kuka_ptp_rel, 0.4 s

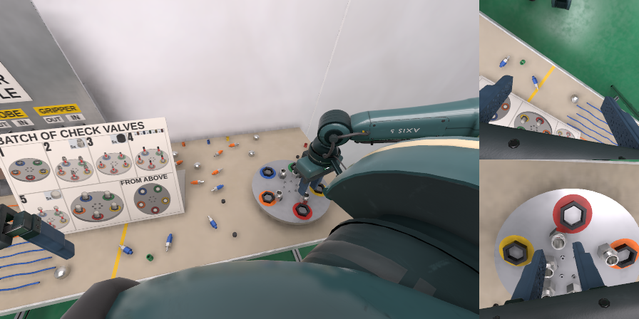R joints 57 104 -78 136 -99 71 -138, 248 -390 105, 0 0 -100, 13 99 0, 34. L joints 103 51 -83 132 -72 97 -97, 312 164 266, 0 0 -100, 0 100 0, 110. Torso joints 455. Base. Head -34 45. Camera 97 -46 536, 59 -40 -70, -56 -83 0

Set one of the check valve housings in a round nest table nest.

R: PTP_REL {A1 -0.64, A2 -0.37, A3 -0.78, A4 -0.27, A5 -1.05, A6 -0.99, A7 0.31}
